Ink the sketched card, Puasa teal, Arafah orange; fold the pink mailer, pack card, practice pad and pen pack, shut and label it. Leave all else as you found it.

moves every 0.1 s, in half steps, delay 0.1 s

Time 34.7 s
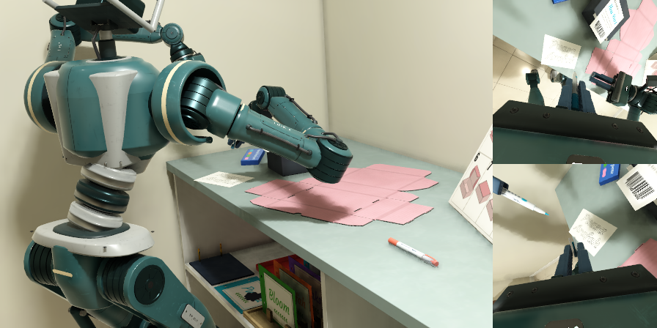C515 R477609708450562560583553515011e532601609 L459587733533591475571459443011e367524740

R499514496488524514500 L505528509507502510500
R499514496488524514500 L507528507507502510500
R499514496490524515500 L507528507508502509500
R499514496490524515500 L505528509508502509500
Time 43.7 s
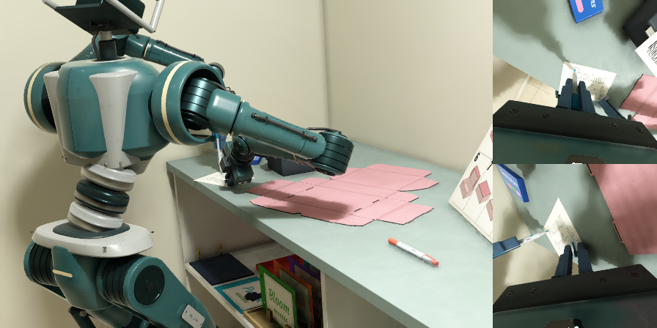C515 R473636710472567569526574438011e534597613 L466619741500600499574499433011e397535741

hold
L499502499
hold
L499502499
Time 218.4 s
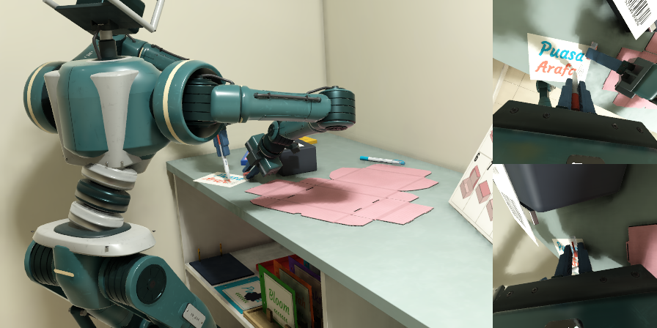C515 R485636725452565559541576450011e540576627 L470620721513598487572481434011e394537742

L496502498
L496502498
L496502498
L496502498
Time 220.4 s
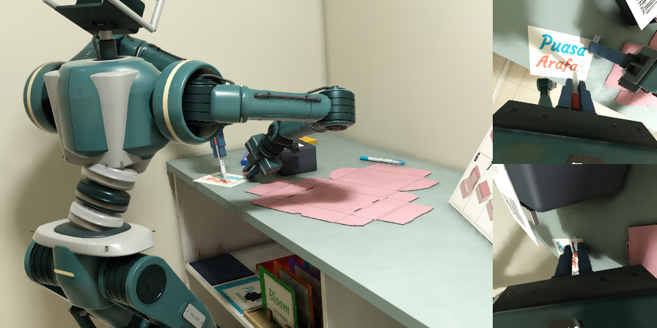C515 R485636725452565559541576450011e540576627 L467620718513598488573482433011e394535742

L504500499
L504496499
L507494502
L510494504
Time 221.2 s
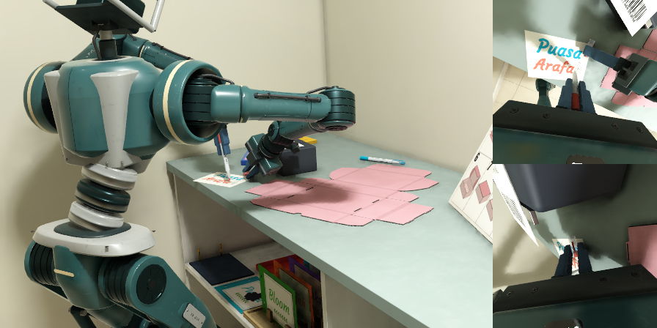C515 R485636725452565559541576450011e540576627 L471619720513598487572482434011e397537741

L518502508
L513502505
hold
L501502501
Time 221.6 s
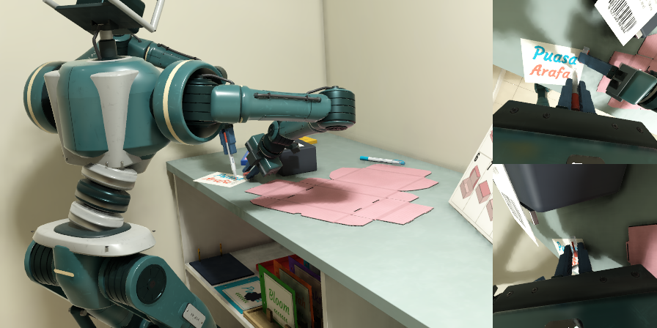C515 R485636725452565559541576450011e540576627 L475619721513598487572482434011e399538741

hold
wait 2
L501504501
hold
L500504500
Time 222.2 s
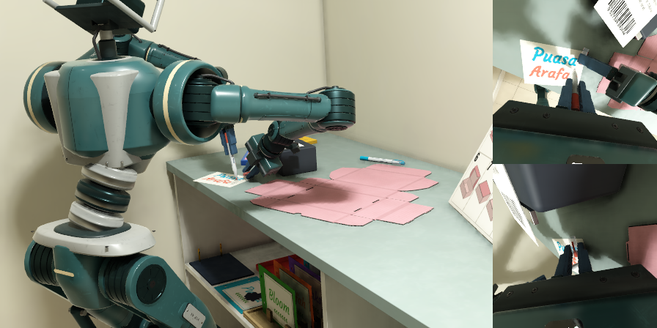C515 R485636725452565559541576450011e540576627 L475620721513598487572482434011e399538741

L500504500
hold
L501502501
L500502500
L499502499
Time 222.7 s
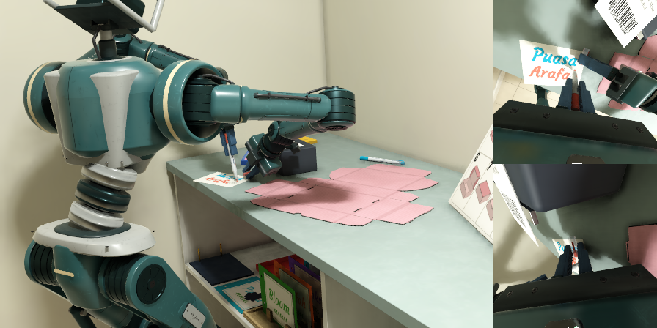C515 R485636725452565559541576450011e540576627 L475620721513598487572482434011e399539741

L497502497
L496502498
L496502498
L496502498
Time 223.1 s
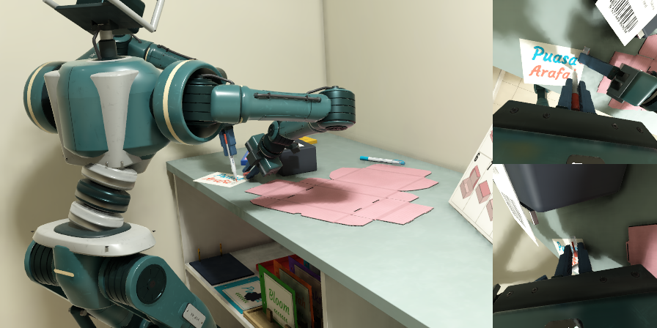C515 R485636725452565559541576450011e540576627 L474620721513598487572481434011e399538741

L497502497
L497502497
hold
L496502498
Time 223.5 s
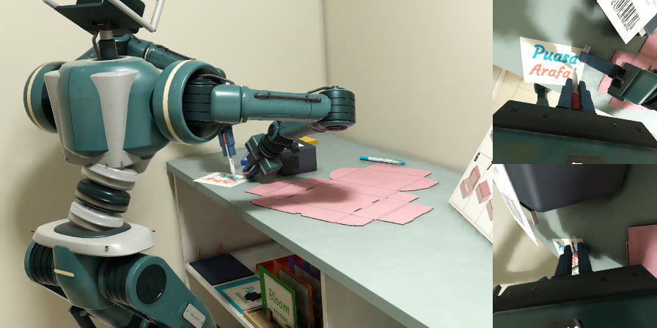C515 R485636725452565559541576450011e540576627 L474620720513598487572482434011e398538741

L496502498
L497502497
L497502497
hold
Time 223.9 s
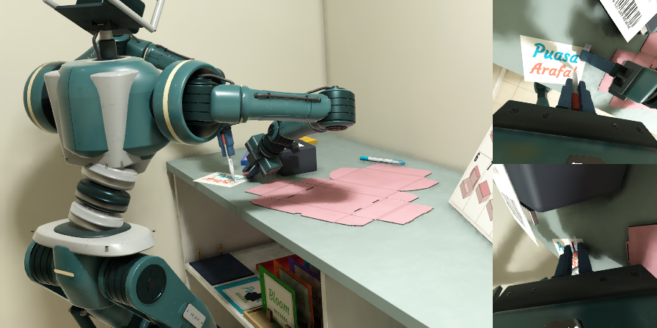C515 R485636725452565559541576450011e540576627 L473620720513598487572482434011e398538741

L497502500
L496502498
L496502498
L496502498
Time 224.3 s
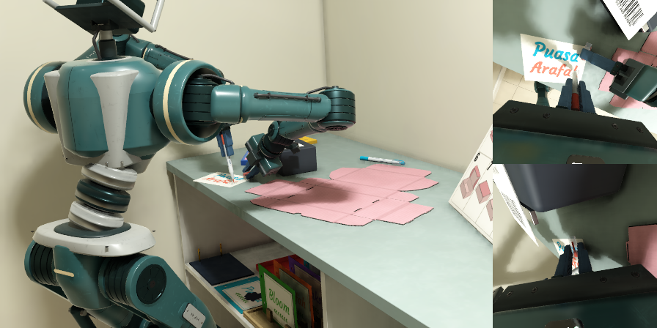C515 R485636725452565559541576450011e540576627 L472620719513598487572481434011e397538741

L496502498
L496502498
L497502497
L497502497
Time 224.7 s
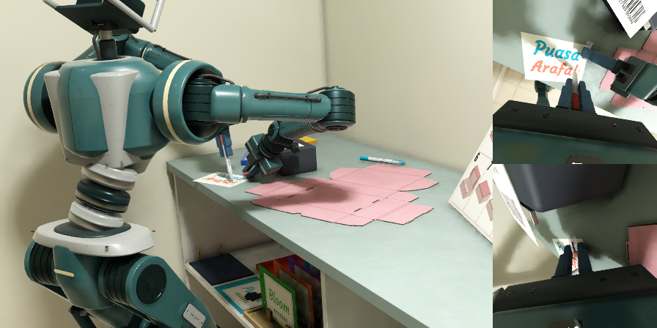C515 R485636725452565559541576450011e540576627 L472620719513598487572481434011e397537742

L497502497
L496502498
hold
L497502500
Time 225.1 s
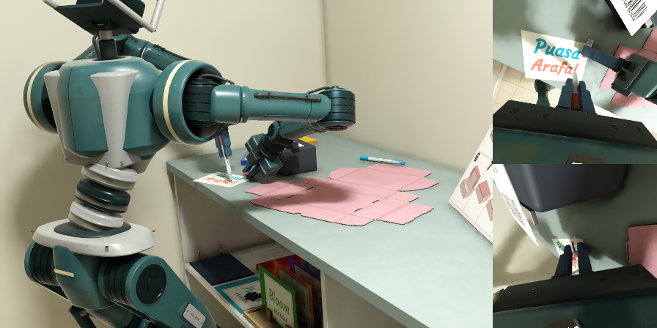C515 R485636725452565559541576450011e540576627 L471620719513598487572481434011e396537742

L496502498
L496502498
hold
L499502499
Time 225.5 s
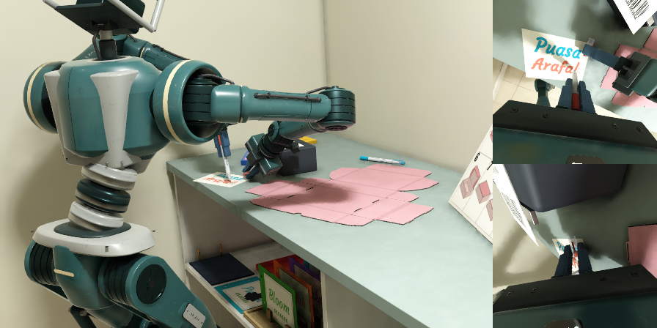C515 R485636725452565559541576450011e540576627 L470620718513598487572481434011e396537742

L497502497
L496502498
L496502498
L496502498
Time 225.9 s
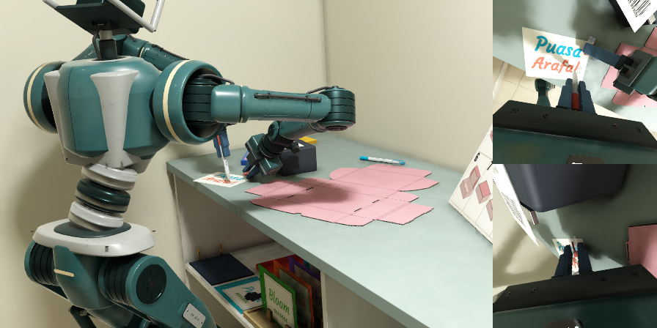C515 R485636725452565559541576450011e540576627 L470620718513598487572481434011e396537742

L496502498
L496502498e502494496
hold
L496502498
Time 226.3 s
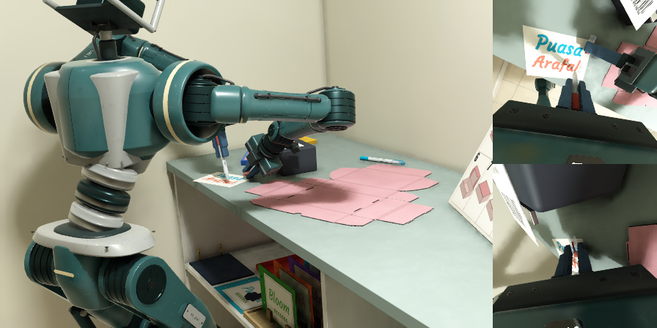C515 R485636725452565559541576450011e540576627 L469620718513598487572481434011e395536741

hold
L496504498
hold
L497502500
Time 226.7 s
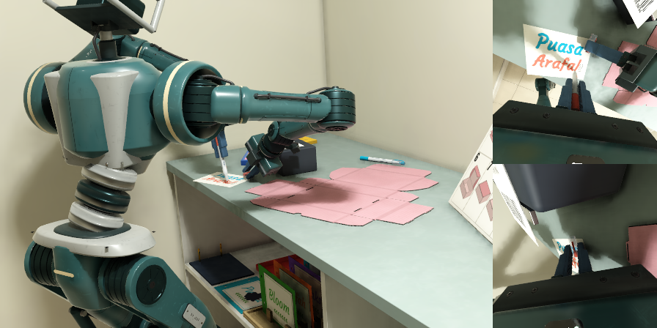C515 R485636725452565559541576450011e540576627 L468620717514598487572481434011e395536742

L497500500
L500496500
L507494502
L514494506
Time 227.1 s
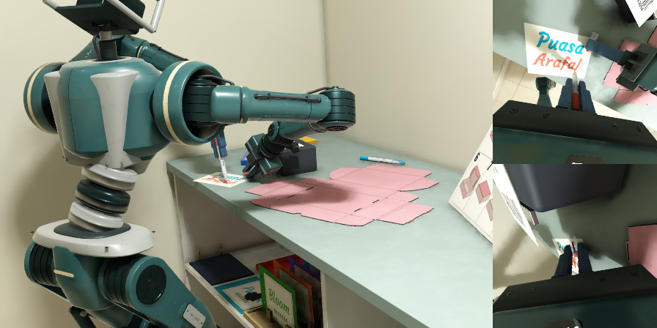C515 R485636725452565559541576450011e540576627 L468620717513598487572482434011e395536741

L515498507
L514500506
L508502503
L503504500
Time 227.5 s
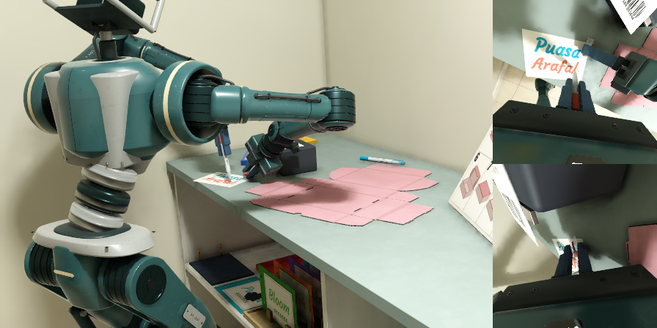C515 R485636725452565559541576450011e540576627 L471619718513598487572482433011e397536741

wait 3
L501502501
hold
L501504501
L501504501
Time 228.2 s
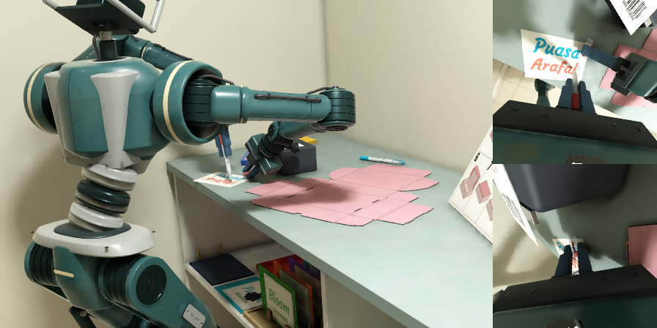C515 R485636725452565559541576450011e540576627 L471620718513598487572482434011e397537741

hold
L501502501
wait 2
L503502500
L506502500
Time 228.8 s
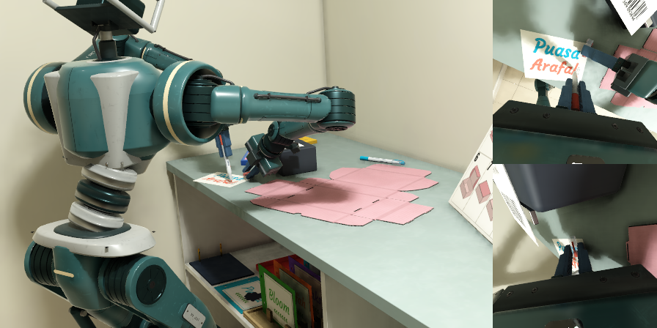C515 R485636725452565559541576450011e540576627 L471620718513598487572482434011e397537741

hold
L504502499
L507502499
hold
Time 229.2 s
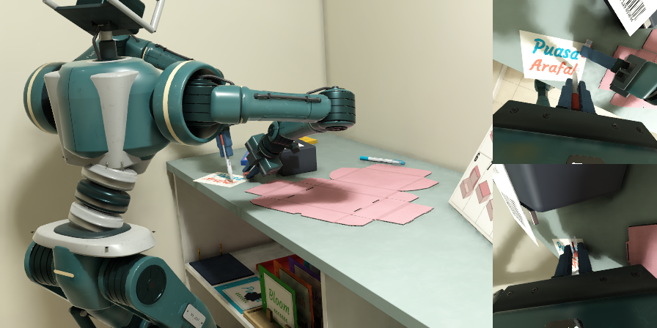C515 R485636725452565559541576450011e540576627 L472620718513598487573482434011e398537741

L504502499
L504502499
L506502500
hold
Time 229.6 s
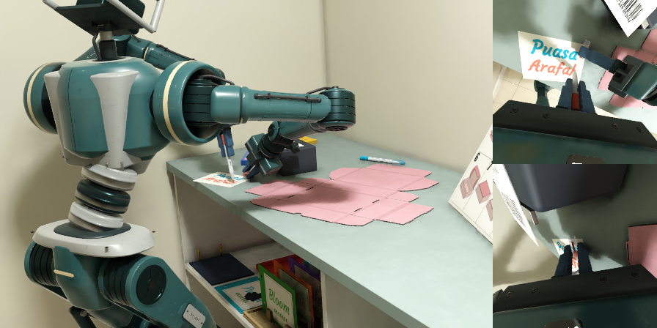C515 R485636725452565559541576450011e540576627 L473620718513598487572482433011e399538741

L506502500
hold
L504502499
L504502499
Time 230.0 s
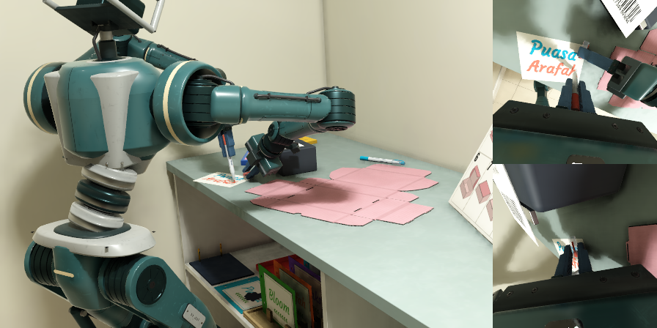C515 R485636725452565559541576450011e540576627 L474620718512598487572482433011e399538741

L506502497
L503504497
L499504496
L496502496
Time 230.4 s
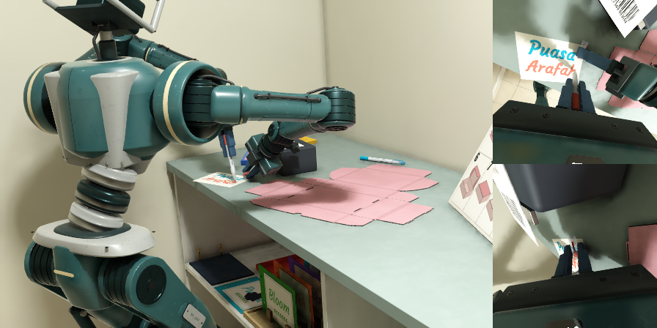C515 R485636725452565559541576450011e540576627 L474620717513598488573482434011e400537740

L496502496
L496502498
L496502498
L494502500
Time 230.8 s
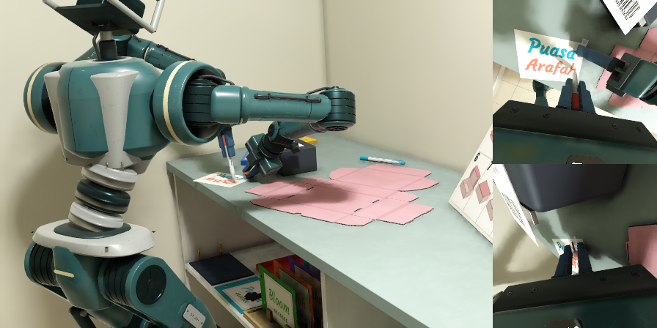C515 R485636725452565559541576450011e540576627 L473620717513598487572481434011e399537741

L494502500
L496502498
L496502498
hold
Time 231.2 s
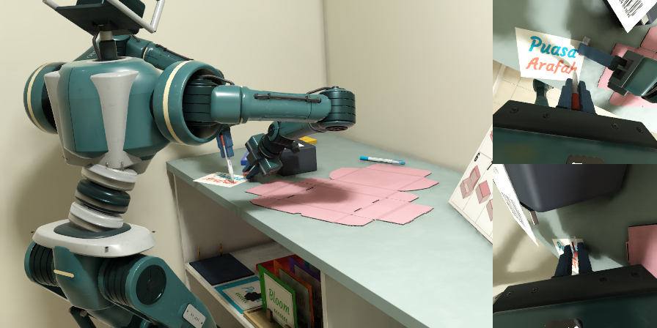C515 R485636725452565559541576450011e540576627 L472620717513598487572481434011e398537741

L496502501
hold
L496502498
hold
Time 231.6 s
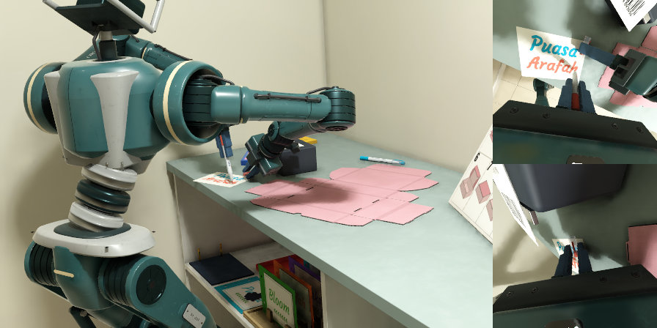C515 R485636725452565559541576450011e540576627 L472620716513598487572481434011e398537741

L497502497
L497502497
L497502497
L497502497
